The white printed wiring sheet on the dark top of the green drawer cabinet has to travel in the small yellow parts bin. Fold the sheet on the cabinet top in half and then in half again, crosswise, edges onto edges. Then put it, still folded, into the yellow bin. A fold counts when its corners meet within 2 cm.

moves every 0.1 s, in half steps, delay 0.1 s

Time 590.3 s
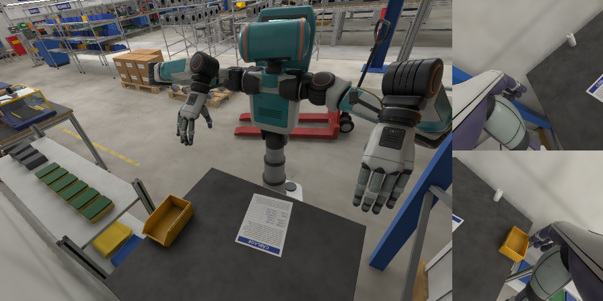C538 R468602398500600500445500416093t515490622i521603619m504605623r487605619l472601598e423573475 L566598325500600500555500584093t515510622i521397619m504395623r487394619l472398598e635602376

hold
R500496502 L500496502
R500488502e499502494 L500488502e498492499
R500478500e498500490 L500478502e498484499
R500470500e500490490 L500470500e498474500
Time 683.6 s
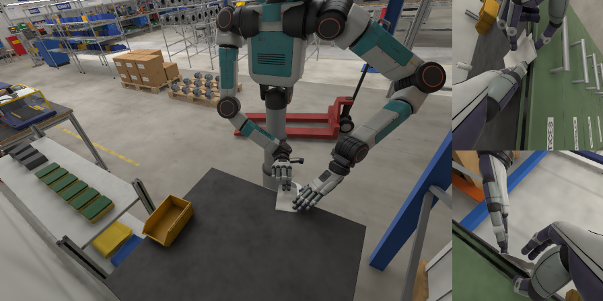C538 R540666383483550415490413451036t515522622i523573623m506573623r491531578l482532570e492616469 L569669367514595473598489514027t555396574i527359592m505350597r482358593l461379580e650586418

L505508503i502505505m501502502
R500502500 Li502505505m500503502
Rt500501500i500501500m500498500 Li502505505
Rt500504500i500497500m500495500 Lm500503502
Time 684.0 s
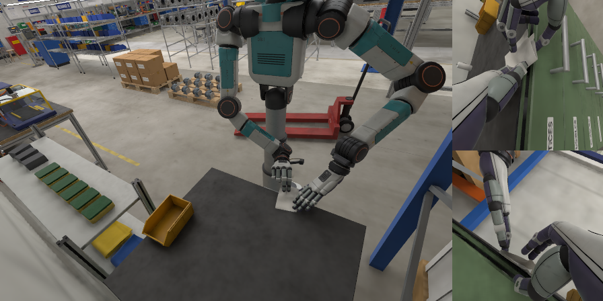C538 R541666383483550415490413451034t515523622i523573623m506573623r491531578l482532570e493616469 L569669367514595473598489514026t555396574i527360592m505350597r482358593l461379580e650586418

Rm500495500 Li502505506
Rt500504500m500495500 Li502504505
Rt500503500i500497500m500495500
Rt500503500m500495500 Lm501501503
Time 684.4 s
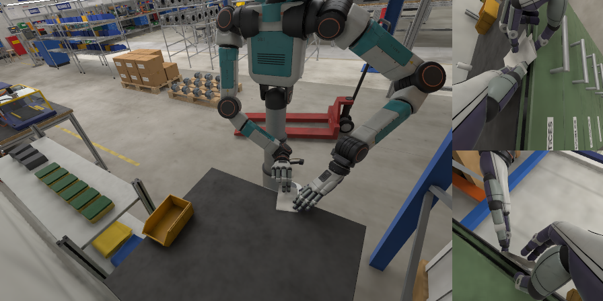C538 R540666382483550415490413451026t515527622i523570623m506567623r491531578l482532570e493616469 L569669367514595474598489514026t555396574i527360592m504351597r482358593l461379580e650586417

Rt500503500i500498500m500495500 Li501505506
Rt500503500i500497500m500495500
Rt500504500m500495500
Ri500497500m500495500
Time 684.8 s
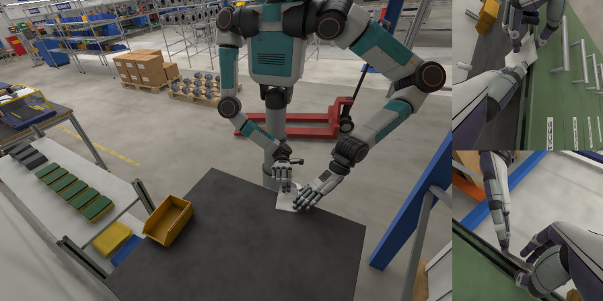C538 R541666383483550415490413451018t515531622i523566623m506561623r491531578l482532570e493616469 L569669367514595474598489514026t555396574i527360593m504350597r482358593l461379580e650586417

Rt500504500i500497500m500495500
Rt500504500i500497500m500495500 Li501504505m500502501
Ri500497500m500495500
Rt499504500i500497500m500494500 Lm501502501
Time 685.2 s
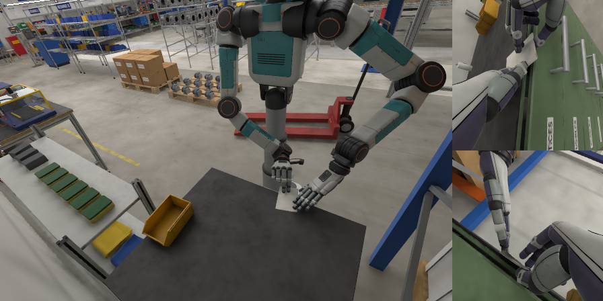C538 R541666382483550415490413451009t516535622i523563623m506555623r491531578l482532570e493616469 L569669367514595474598489514026t555396574i527360593m504350598r482358593l461379580e650586417

Rt499504500i500497499m500494499 Li502503503m501502501
Rt500505500i500497499m500493499 Lm501501500
Rt500505500m500495499
Rt500506500i500500501 Li502504504
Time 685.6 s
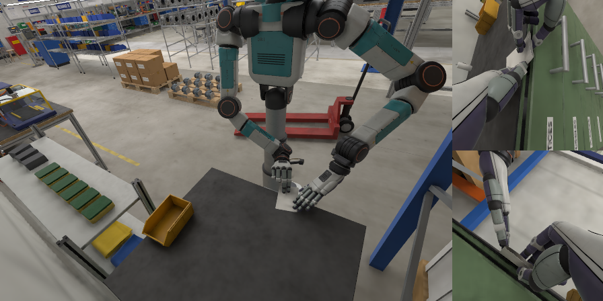C538 R540666382483550415490413451003t515537623i523559622m507551624r491531578l482532570e493616469 L570669367514595474598489514027t555396574i527360592m504350596r482358593l461379580e650586417

Rt500507499m499497498 Lm501502501
Rt500503499
Ri500498500 Lm501503503
Ri500496499 Lm501502503
Ri500496499 Li502504505
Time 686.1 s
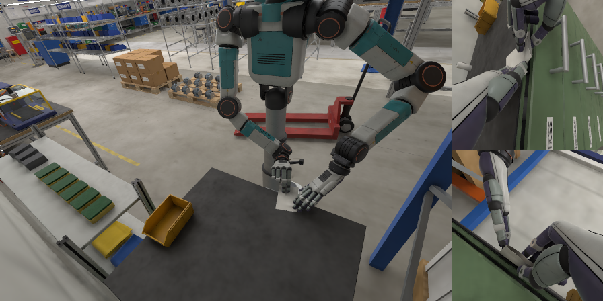C538 R540666383483550415490413451002t515539623i524559622m506552624r491531578l482532570e493616469 L570669367514595474598489514026t555396574i527360592m505351596r482358593l461379580e650586417

Ri500496499
Lm500502503
Ri500497499 Lm500503504
Ri500496499 Lm500502503
hold
Ri500497499
Rt500504498i500499499
Rt501511496i499497499m499493497r500499498l501500499
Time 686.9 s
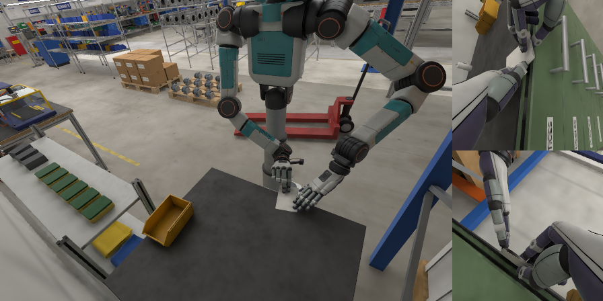C538 R541666383483550415490413451000t515538623i524552620m506552624r491531578l482532570e493616469 L570669367514595474598489514026t555396574i527360592m505350597r482358593l461379580e650586417

Rt502518493i498494498m499489495r500499496l501499496
Rt503521491i497491497m499487494l502499496
Rm499487493r500499496l502499496
Rr500499496l502500496
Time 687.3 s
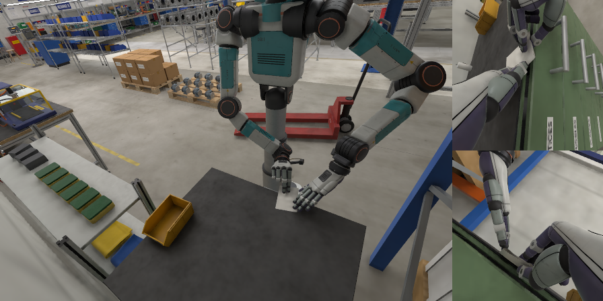C538 R540666382483550415490413451000t515539623i524551620m507552624r491530575l483531566e493616469 L570669367514595473598489514026t555396574i527360592m504350597r482358593l461379580e650586417

Rt502521491r500499496l501499496
Rr500499496l501499496
Rr500499496l500499496
Rr500499496 Le490522519
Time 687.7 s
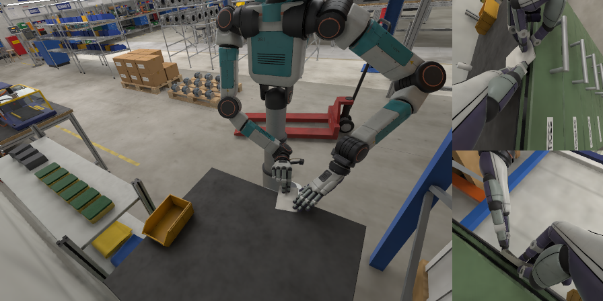C538 R541666382483550415490413451000t514539623i523551620m505552624r492529571l484530561e493616469 L570669367514595474598489514026t555396574i527360592m504350597r482358593l461379580e650586417

Rr500499496 Le484538539
Rr500500496l501501498 L503508503e481546550
Rr500500496 Le476550553
Rl500501499 Le470550554
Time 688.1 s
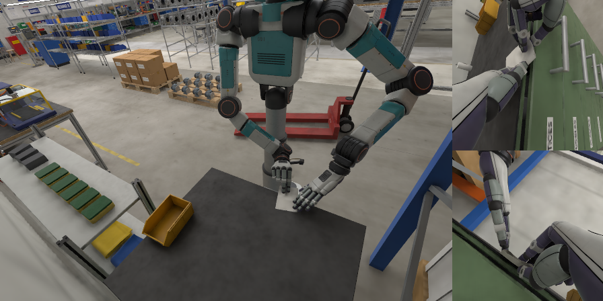C538 R541666382483550415490413451000t514540623i523551620m505552624r492528567l484531557e493616469 L570669367514595474598489514026t555396574i527360592m504350597r482358593l461379580e647593427

Rr500500497 Li502505505e463550554
Rr500500497 Le459550553
L500502502e466538539
L499490502e483518514
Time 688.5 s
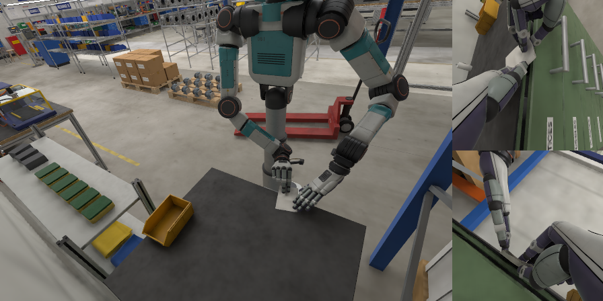C538 R541666382483550415490413451000t514540623i523551620m505552624r492528565l483531557e493616469 L569669367514595474598489514026t555396574i527360592m504351597r482358593l461379580e642601436

L510468500501502496500i502504504e510492500
L528442497500504502500i501502502m500499500
L526446498499504504500i499498498m500498498
Re510510526 L510474500i498496496
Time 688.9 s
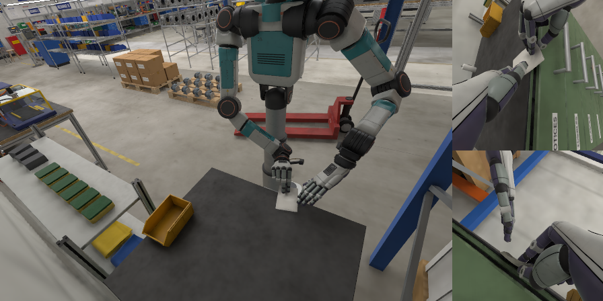C538 R541666382483550415490413451000t514540623i523551620m505552624r492528565l483531557e493616469 L573660367513596474599490512024t555396574i529364596m504351599r482358593l461379580e645599437

Re517518545
Re519518547 Lm500499499
Re523516544 Li500499499m500500499
Re527514543
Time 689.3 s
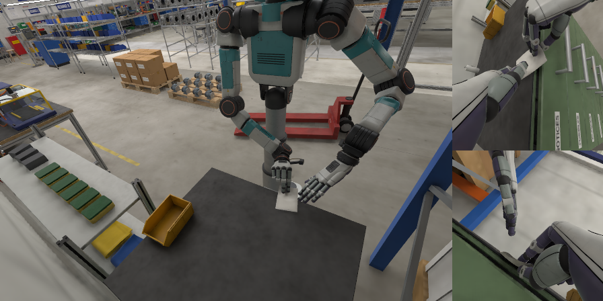C538 R540666382483550415490413451000t514540623i523551620m505552624r492528565l483531557e496619476 L573659367513596473599490512026t555396574i527360593m504350597r482358593l461379580e647597437

R500500500e528512541
Re532510538
Re535508535 Lm500500501
R498494500e529506536 L506496499
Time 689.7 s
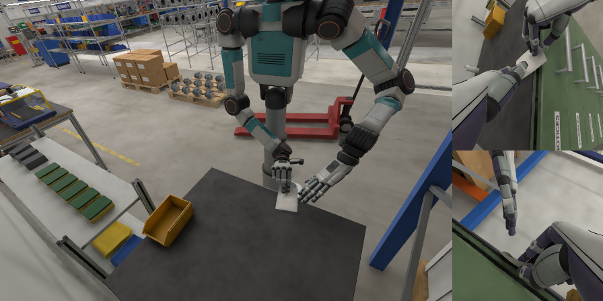C538 R540666382483550415490413451000t514540623i523551620m505552624r492528565l483531557e501622486 L573659367513596473599490512026t555396574i527360592m504350596r482358593l461379580e647597437

R480466509e495506550 L527476494500506508500
R457436516e457504560 L549454490500514518500
R433436505502492500500 L557444489499516523500m500499499
R418452491504484499500 L553448488499514521500m500500499e537448510
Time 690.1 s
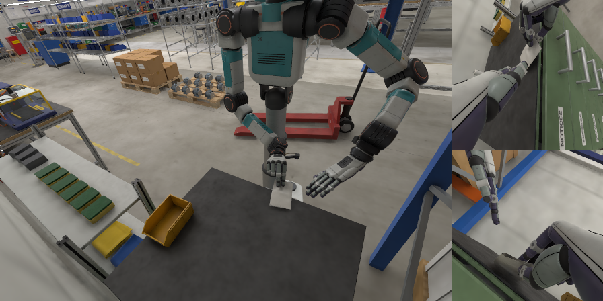C538 R534657384484551415491414450000t514540623i523551620m505552624r492528564l483531557e500623497 L580652365502596473600499505026t555396574i527360592m504350597r482358593l461379580e653589436

R407460479504482499500e414488520 L530468489499508513500e517478510
R404464476504482501500 L509490494499502504500e505494503
R404468477504482501500
R404466477502482500500
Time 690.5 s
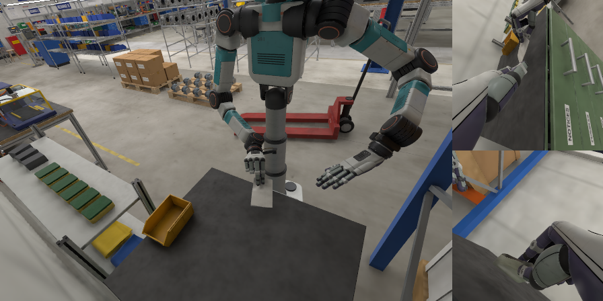C538 R511648379497554416499416446000t514540623i523551620m505552624r492528564l483531557e476619502 L586646364493596472600507500026t555396574i527360592m504350596r482358593l461379580e658582438

R402466478504482499500 Lm500500501
R404468476504482501500
R404468476504482501500
R404468477506482501500
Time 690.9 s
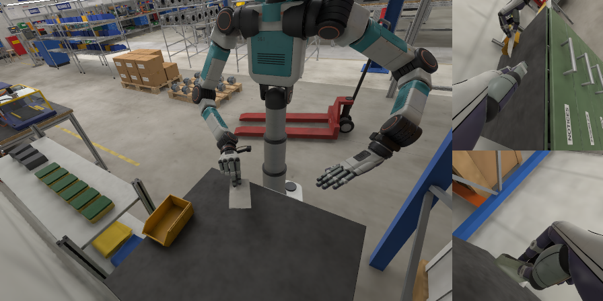C538 R493642374507557418506418444000t514540623i523551620m505552624r492528564l483531557e461612500 L586647364493596472600507500026t555396574i527360592m504350597r482358593l461379580e658582438

R404468477506482499500 Lm500499499
R404468477506482499500 Lm500500499
R409470478506484501500
R419474480508490500500
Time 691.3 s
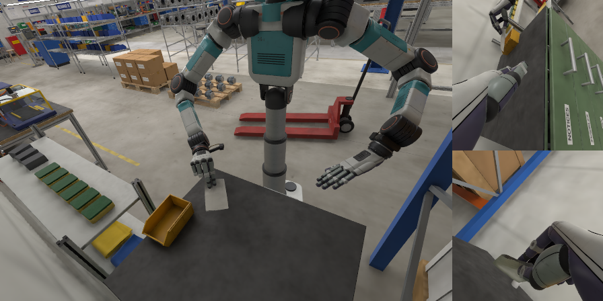C538 R469634369519561423515421441000t514540623i523550620m505552624r492528564l483531557e437590490 L586647364493596472600507500026t555396574i527360592m504350597r482358593l461379580e658582438

R434480483514506497500
R450486487518520496500 Lm500500501
R469492491516522496500e525540527
R481496496512516497500e537550526
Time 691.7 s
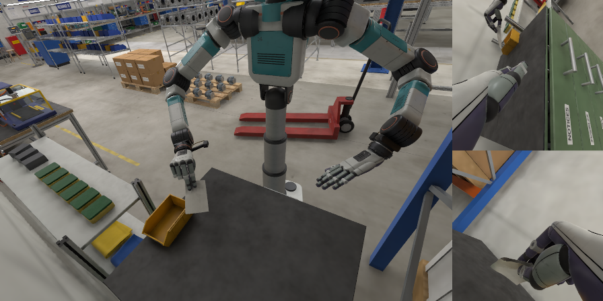C538 R458631366514568428508427433000t514540623i523550620m505552624r492528564l483531557e434587490 L586647364493596472600507500027t555396574i527360592m504350597r482358593l461379580e658582438

R497488488506508499500e560570521
R494490491506510499500e589590518 Lm500499499
R471500499512518499500e613596510 Lm500500499
R455502500518526498500
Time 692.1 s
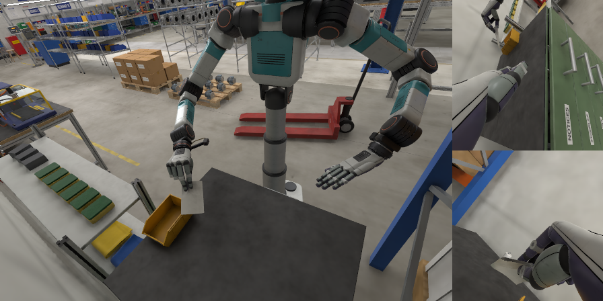C538 R455630364509573432501432427000t514540623i523550620m505552624r492528564l483531557e447602494 L586647364493596472600507500027t555396574i527360592m504350597r482358593l461379580e658582438

R450498495521530495500
R451496491522532497500
R454494488520532497500
R458492487520530497500e539508448 Lm500500501
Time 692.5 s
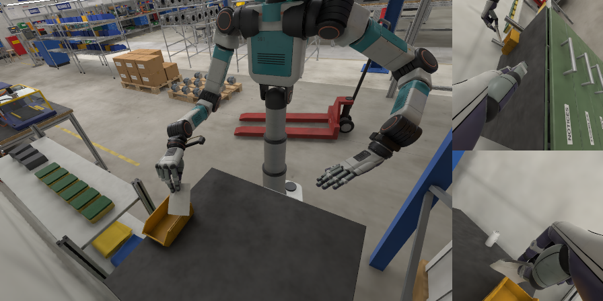C538 R444631363498583444482444419000t514540623i523550620m505552624r492528564l483531557e468615489 L586647364493596472600507500026t555396574i527360592m504350596r482358593l461379580e658582438

R458490487520530497500e515496449 L500498502
R457488485520530497500e501488451
R467490489516524498500e497488462
R486494493 Lm500499499
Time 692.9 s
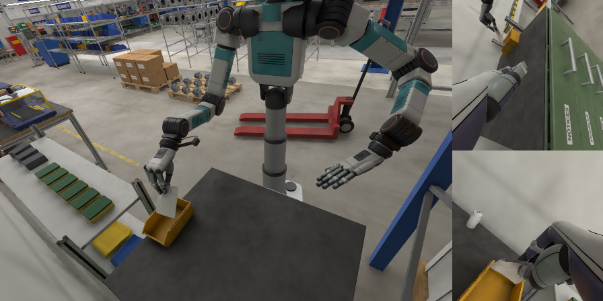C538 R434630361489591459461459418000t514540623i523550620m505552624r492528564l483531557e473614477 L586646364493596472600507500026t555396574i527360592m504350597r482358593l461379580e658582438

Lm500500499
hold
R500498502500500500500
L500500500
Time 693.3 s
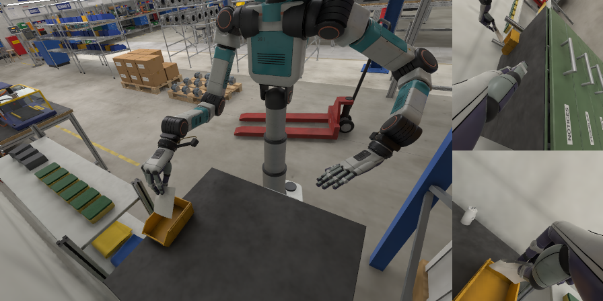C538 R434629361489591460460459418000t514540623i523550620m505552624r492528564l483531557e473614476 L586646364493596472600507500026t555396574i527360592m504350596r482358593l461379580e658582438

hold
R500498500 Lm500500501
hold
R497506497498500500500
R491526488495500503500e481494505
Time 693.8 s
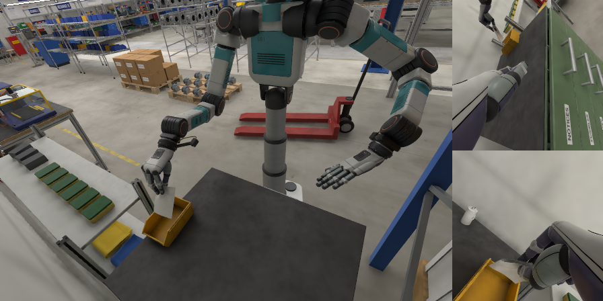C538 R434629361489591460460459418000t514540623i523550620m505552624r492528564l483531557e473614476 L586646364493596472600507500026t555396574i527360592m504350597r482358593l461379580e658582438

R485544479491500506500e466488506 Lm500499499
R480550478489500507500e475488500 Lm500500499
R485550481491500504500
R490544486
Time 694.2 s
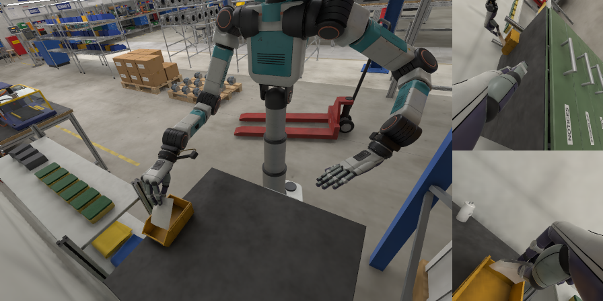C538 R430640356485587454462452421000t514540623i523550620m505552624r492528564l483531557e469612476 L586646364493596472600507500026t555396574i527360592m504350597r482358593l461379580e658582438

R496540491496500501500
R500536498 Lm500500501
R501534506498500500500
R505528513
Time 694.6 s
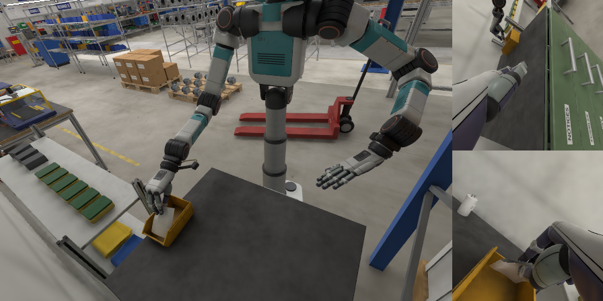C538 R429649355484586452463450422000t514540623i523550620m505552624r492528564l483531557e470612474 L586646364493596472600507500026t555396574i527360592m504350597r482358593l461379580e658582438

R510524518
R513522520 Lm500499499
R510518518 Lm500500499
R506510509
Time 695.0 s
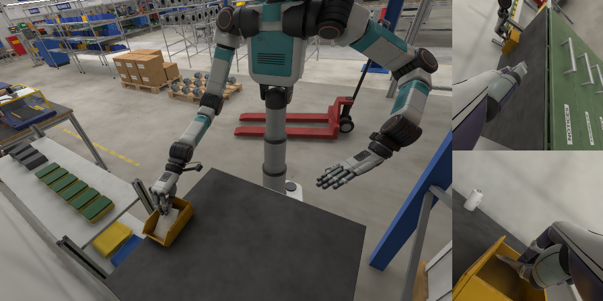C538 R432653358484586452463450422000t514540623i523550620m505552624r492528564l483531557e472613477 L586647364493596472600507500027t555396574i527360592m504350597r482358593l461379580e658582438

hold
hold
hold
R500498502 Lm500500501
hold
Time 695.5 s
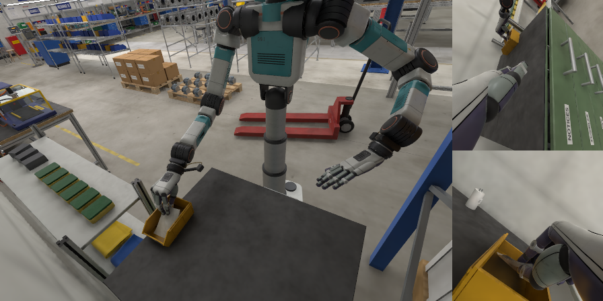C538 R432654359484586452463450422000t514540623i523550620m505552624r492528564l483531557e473614478 L586646364493596472600507500026t555396574i527360592m504350596r482358593l461379580e658582438

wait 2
Lm500499499
Rt503518492i499494498m500489494r500501499l500500501 Lm500500499
Rt502508496i500502501m501498497r500500503l500500502
Rt501496499i500511503m501509499r499502510l500500508
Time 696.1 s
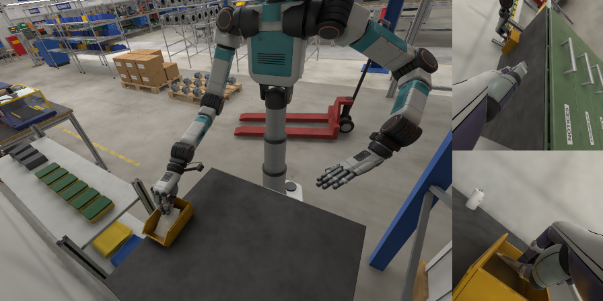C538 R432654359484586452463450422000t514540623i523550620m505552624r492528564l483531557e473614478 L586646364493596472600507500027t555396574i527360592m504350597r482358593l461379580e658582438

Rt501490500i501514503m501511499r499501508l500501512
Rt500488500i500513502m501513499r500501506
Rt500492501i500506501m500507500r500501503 Lm500500501
Rt500497500r500501503l500501503
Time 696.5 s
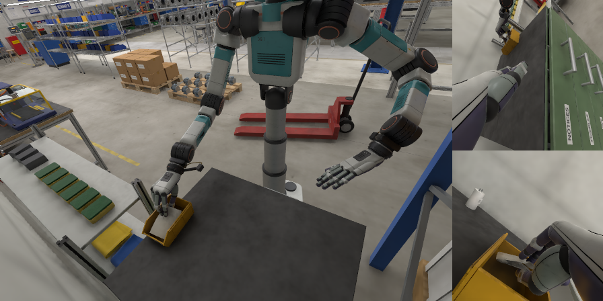C538 R432654359484586452463450422019t515531622i524565623m506564623r492530575l482531567e473614478 L586646364493596472600507500026t555396574i527360592m504350596r482358593l461379580e658582438

hold
R500496502504500499500i500499500m500499500r500501502l500501502
R504492507511500495500 Lm500499499
R507486513517500492500 Lm500500499
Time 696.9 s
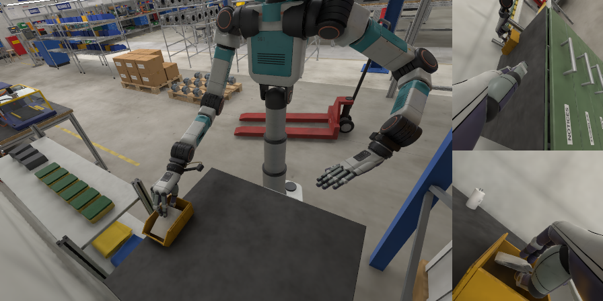C538 R432654359485588454462452421021t515530622i524565623m506565623r492531578l482532570e472614478 L586647364493596472600507500026t555396574i527360592m504350597r482358593l461379580e658582438

R507480513514500490500l500500501
R505472511511500493500
R504460509507500496500
R504446507505500497500
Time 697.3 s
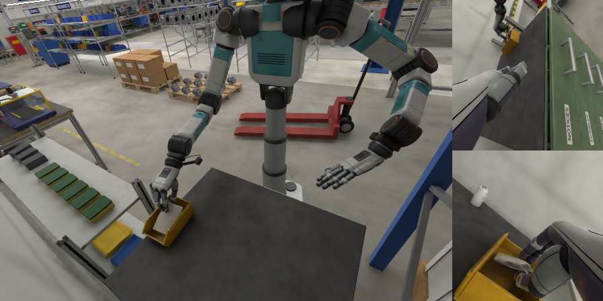C538 R434650362490592462460462417020t515530622i524565623m506565623r492532578l482532570e470613479 L586646364493596472600507500026t555396574i527360592m504350596r482358593l461379580e658582438

R503434505 Lm500500501
R501420504
R500410502
R500424502
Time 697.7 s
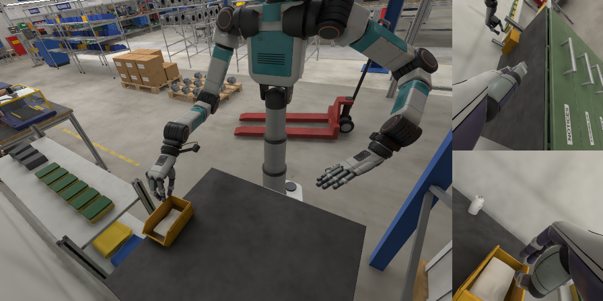C538 R434636363491593465459464416020t515530622i524565623m506565623r492532579l482532570e467612480 L586647364493596472600507500027t555396574i527360592m504350597r482358593l461379580e658582438

R500462502 Lm500499499
Lm500500499
hold
hold
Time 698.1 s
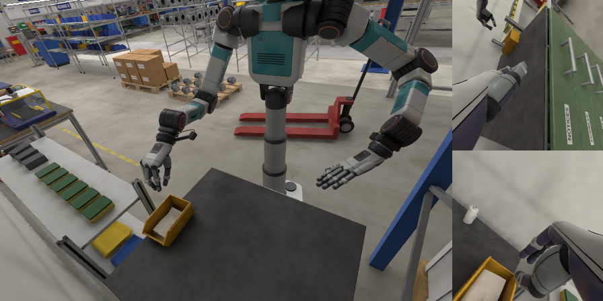C538 R434625364491593465459464416020t515530622i524565623m506565623r492532579l482532570e465611479 L586646364493596472600507500027t555396574i527360592m504350597r482358593l461379580e658582438

hold
R508490506511500493500t500498500i500503500m500503500 Lm500500501
R513478511520500489500t500494500i500509500m500507500
R515474513523500486500t500491500i500512500m500510500
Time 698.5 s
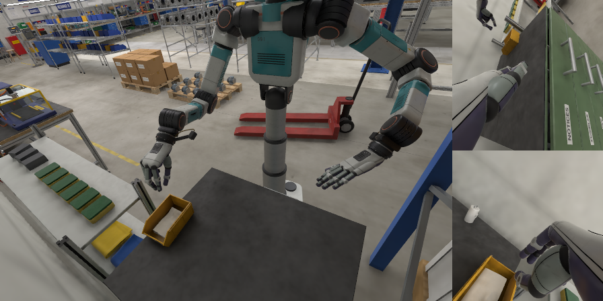C538 R435625364493594468459468415021t515529622i524565623m506565623r492532579l482532570e464610478 L586646364493596472600507500026t555396574i527360592m504350596r482358593l461379580e658582438

R516476515525500486500t500490500i500512500m500510500
R518476514525500486500i500506499 Lm500499499
R515478513523500486500i500501499 Lm500500499
R508486508517500492500
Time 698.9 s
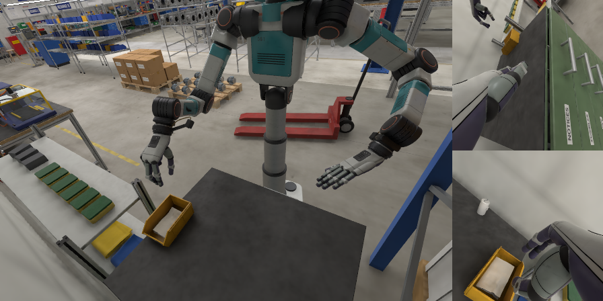C538 R439620368503599486456488411044t515519622i524579623m506577623r492532579l482532570e461606472 L586646364493596472600507500026t555396574i527360592m504350597r482358593l461379580e658582438

R503494503
hold
hold
Lm500500501
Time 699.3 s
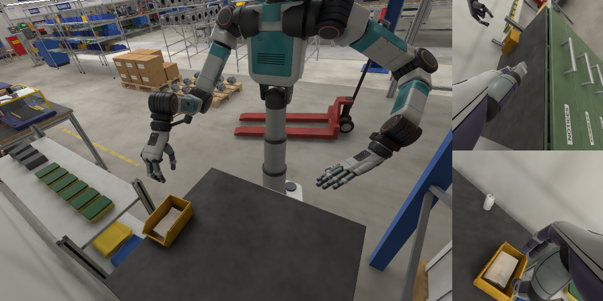C538 R440618369506600493456496410045t515518622i524577623m506578623r492532579l482532570e460604469 L586646364493596472600507500026t555396574i527360592m504350596r482358593l461379580e658582438

hold
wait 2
Lm500499499
Lm500500499
hold
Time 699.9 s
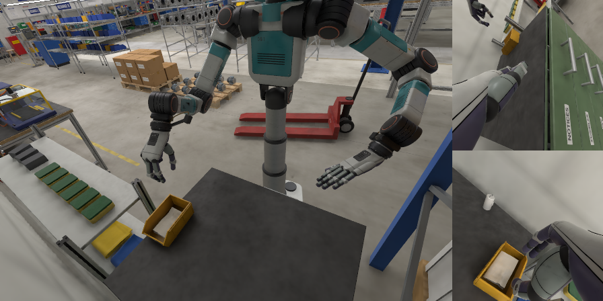C538 R440618369506600493456496410045t515518622i524577623m506578623r492532579l482532570e460604469 L586646364493596472600507500026t555396574i527360592m504350597r482358593l461379580e658582438

hold
hold
hold
Lm500500501
hold
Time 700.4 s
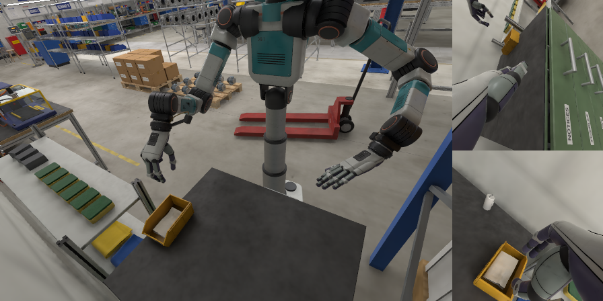C538 R440618369506600493456496410045t515518622i524577623m506578623r492532579l482532570e460604469 L586646364493596472600507500026t555396574i527360592m504350596r482358593l461379580e658582438

hold
hold
Lm500499499
Lm500500499
hold
hold
hold
hold
Lm500500501
hold
hold
hold
Lm500499499
Lm500500499
hold
hold
hold
Lm500500501
hold
hold
hold
Lm500499499
Lm500500499
hold
hold
hold
hold
Lm500500501
hold
hold
hold
Lm500499499
Lm500500499
hold
hold
hold
hold
Lm500500501
hold
hold
hold
Lm500499499
Lm500500499
hold
hold
hold
hold
Lm500500501
hold
hold
hold
Lm500499499
Lm500500499
hold
hold
hold
Lm500500501
hold
hold
hold
Lm500499499
Lm500500499
hold
hold
hold
hold
Lm500500501
hold
hold
hold
Lm500499499
Lm500500499
hold
hold
hold
hold
Lm500500501
hold
hold
hold
Lm500499499
Lm500500499
hold
hold
hold
Lm500500501
hold
hold
hold
Lm500499499
Lm500500499
hold
hold
hold
hold
Lm500500501
hold
hold
hold
Lm500499499
Lm500500499
hold
hold
hold
hold
Lm500500501
hold
hold
hold
Lm500499499
Lm500500499
hold
hold
hold
hold
Lm500500501
hold
hold
hold
Lm500499499
Lm500500499
hold
hold
hold
Lm500500501
hold
hold
hold
Lm500499499
Lm500500499
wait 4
Lm500500501
done
